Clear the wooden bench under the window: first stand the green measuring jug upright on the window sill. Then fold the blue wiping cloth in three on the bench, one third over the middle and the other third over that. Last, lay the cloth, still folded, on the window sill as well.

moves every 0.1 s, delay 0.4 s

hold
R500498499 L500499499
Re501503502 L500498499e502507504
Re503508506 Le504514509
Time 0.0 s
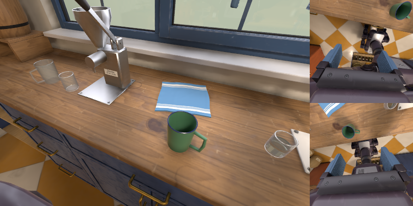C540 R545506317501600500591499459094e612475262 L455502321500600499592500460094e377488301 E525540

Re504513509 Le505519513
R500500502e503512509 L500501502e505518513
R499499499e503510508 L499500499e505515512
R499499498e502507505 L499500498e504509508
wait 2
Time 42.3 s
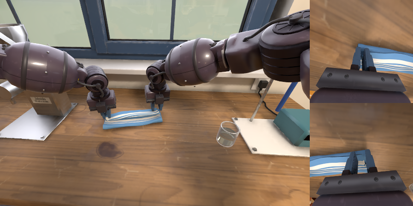C534 R501593377496598517598500522024e564514317 L450594365497599517598499522014e391512307 E504534

R503493499492500499506 L497493498492500499506e502496500
R504493497487500497500 L497492496487500498500e502497501
R504492495484500496500 L498491494484500497500e503500502
R504493494481499496500 L499492492481500496500e504505504
R503492494480500496500 L500492492480500495503e506506505
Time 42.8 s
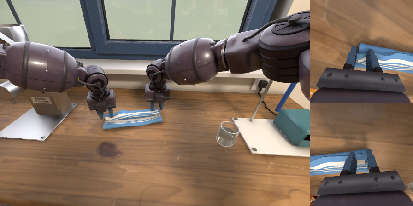C534 R501592378497599513598500521035e564514317 L449593365497599513598500522034e391512307 E504534

R503494493481500496500 L501494492481501496500
R502495494484500497503 L501494494483501497500
R502497495488500498500 L500496495487500498500
R501497496492500498500 L500497496492500498500
R500498498496500499500
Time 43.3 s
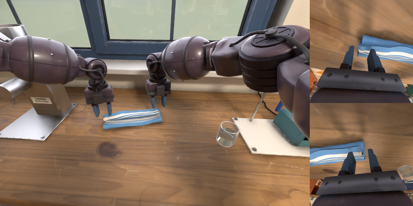C534 R503588375504598483598500521035e557520318 L449589362505598483598499522038e393513309 E504534

L500500499499500500500
R501501500 L500500500
hold
hold
L500500500
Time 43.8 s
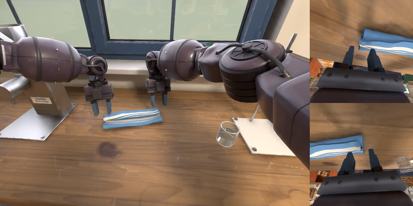C534 R504586373507594467598500521038e549525317 L449587360508594467598499521038e395515310 E504534

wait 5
R500501501
hold
hold
hold
R496504503499500501493 L498504502500500498493
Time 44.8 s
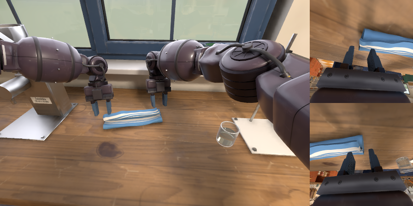C534 R504586373507594467598500521038e549526317 L449587360508594467598499521038e396515311 E504534

R492509506499500502489 L497509503501500496489
R490514506 L496513503501499495500
R493513505500499501500 L498513502
R497512502 L500511501500500498500
R499511501500500501500 L500511500
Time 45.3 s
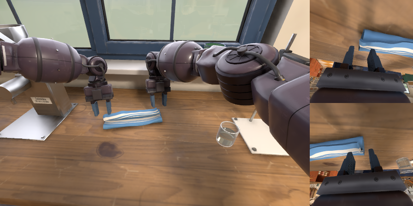C534 R503588374506594466598501521038e547527317 L448588360509594467598498521038e395516311 E504534

R500508501 L500508500
hold
L500500500
R500499499
hold
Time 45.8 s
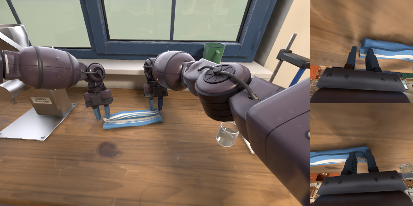C534 R501594376504594466598503522027e538536315 L448595361514594468597493522027e394520310 E504534

hold
hold
R499500500500500500490 L501500500500500500493
R499502500500500500490 L501500500500500500486
R498502500500500500490 L502501501
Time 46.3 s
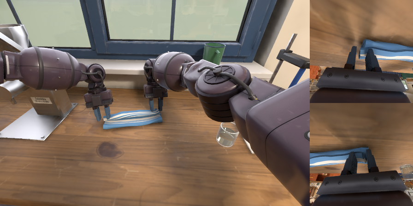C534 R501594375504594466598503522027e538536315 L448595361514594468597493522027e394520310 E504534

R498500500500500500490 L502500501500500500482
R498499500500500500491
R499500500500500500494 L501500500500500500495
L501501500500500500495
R499500500 L501501500
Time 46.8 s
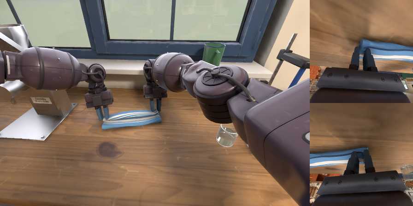C534 R500595375504594466598504522012e537537314 L448595361514594468597493522010e395521311 E504534

R499500500
hold
hold
R500497500503500500500 L501498500503500502500
R500494500507500500500 L500495500507500503500
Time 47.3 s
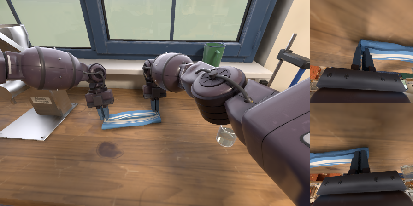C534 R499594375504594466598504522003e536537314 L449595361514594468597493522008e395521311 E504534

R502490501512501501500 L500491501512500505500e495483494
R500489500515501501500 L499489501514500506500e494480493
R500487500518500502500 L499488501517499507500
R501489499520500503500e535461499 L499489500519499507500
R502489498522501504500e532462497 L499489500521500507500
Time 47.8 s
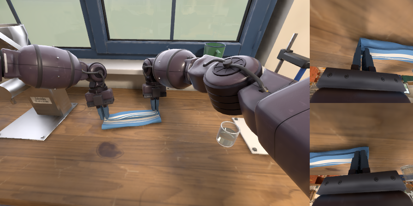C534 R499593375504596472598502522003e542532316 L449593361511596474598495521008e394519310 E504534

R501490497522501504500e527466494 L499490500521500506500
R501494497522500504500 L500494499522500504500
R501495498522500504500 L499495500522500504500
R501495497521500504500 L499495498522500504500
R501495496521500504500 L499495497521500505500
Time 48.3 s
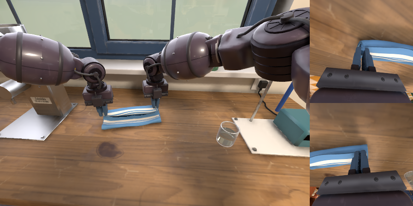C534 R500587375499600507598499521003e560514317 L449588362498600507598500521008e390509306 E504534

R502498494521500504500 L500499495520500505500
R503500491520500504500 L501501494520500504500
R504502489519500504500e500486495 L501502492520500504500
R504504488519500504500e505498499 L501503490520500504500
R503505489518500504500 L501505490519500504500
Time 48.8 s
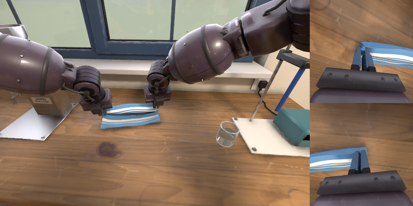C534 R500585374492591541598499521003e567500313 L448585361491591540598500521008e386505302 E504534

R503505490516501503500 L501506491516500503500
R503503492514501502500 L502503492513499503500
R501501495509500502500 L500501495
R501500499503500501500 L500500498503500501500
Le501497500
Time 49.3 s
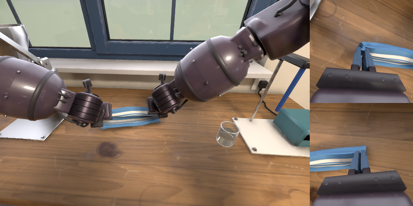C534 R502587367484569570598500522004e570496312 L449587356485569571598500521008e385510302 E504534

L499501500
hold
hold
hold
hold
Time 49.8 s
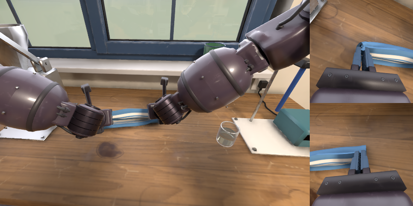C534 R502587365483562577598500522004e573500313 L450587354484561577598500521008e386513303 E504534

R499499507496500499500 L498499506496499499500
R498499514492500498500 L497499513491499498500
R496499521487501497500 L495499520486499498500
R495500524484501496500e484495500 L494499523483500497500
R494499525482500496500e489505503 L494500525481500496500
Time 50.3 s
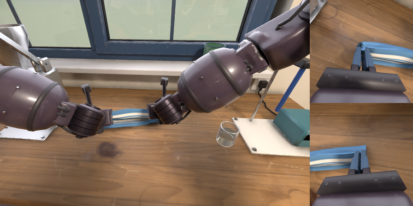C534 R502587366483562576598500522004e573500313 L450588355484562577598500521008e386513304 E504534

R495504522481500496500e496519507 L495503524480499496500
R496506520480500496500e499531509 L496506522480499496500
R497509518479500496500e496537509 L497508520479500496500
R497509515479500496500 L497509517479500496500
R497511512480500497500 L497510514481500496500
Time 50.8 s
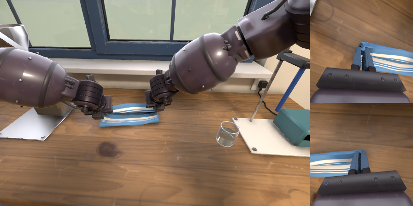C534 R500587377488581558598499521004e567498313 L447588365487581557598500522007e387508303 E504534

R498512511482500497500 L497512512482500496500
R499513509483500497500 L498512510483500496500
R499511506487500497523 L499510507486500497519
R499506503493500498500 L499506504
hold
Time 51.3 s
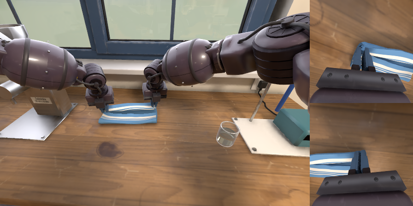C534 R498592385495597525598500521003e562515317 L445592374494597525598500522007e392509307 E504534

hold
hold
hold
R501498499500501501500 L500498500500498499500
R502492498500505504500 L499491498501494498500
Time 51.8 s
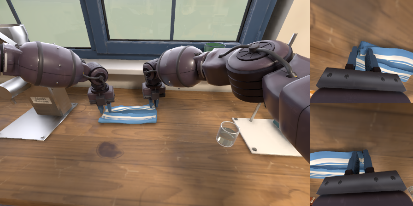C534 R497595387498599510598500521022e552526318 L445596377498599510598500522026e396514311 E504534

R504485498500510507506 L498485496502489496506
R505481496500515509500 L498481494503485493500
R503482496498519511500 L499483495502481492500
R501488497495521511500 L500489497500479491500e492492493
R499494499492521510500 L503494499498479491500
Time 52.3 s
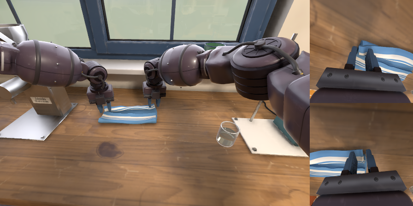C534 R498593386495599510599503516026e554524318 L445594376499599511596498527026e395514310 E504534

R498497499491521509500 L503497500497479490500
R496496498491521510500 L503496500497478490500
R496496498492521510500 L503497499497478491500
R497498499492520510500e505501500 L504497501497479491500
R496499501491520509500 L504499502497479490500
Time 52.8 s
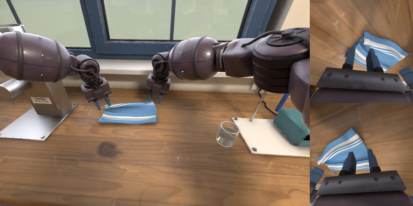C534 R499587385481598507596520481032e563520318 L445587374509599513580485558032e390509306 E504534

R495498501491521509500 L504499503496478490500
R494499500491521508500 L504500502495478492500
R496499501490521506500 L506500503495478493500
R494501502488521504500 L505500504494478493500
R492501502488521504500 L505501505493478493500e505499504
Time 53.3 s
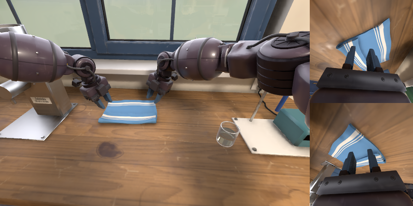C534 R497586384466594501577529444032e566522318 L447586375521597514548477585032e388510304 E504534

R492502503488521504500 L505502506493478494500
R494502504489520503500 L506502507493479494500
R494501503489518502500 L505502506493481495500
R494501502491515502500 L503502504494485496500
R496501502494510502500 L503501503496490497500
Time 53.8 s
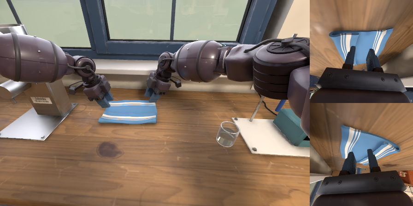C534 R493585385457590498547521414032e565524318 L450586377528595514508483598032e389511305 E504534

R498501502497506501500 L501501502498494498500
L500500501500497499500
hold
hold
hold
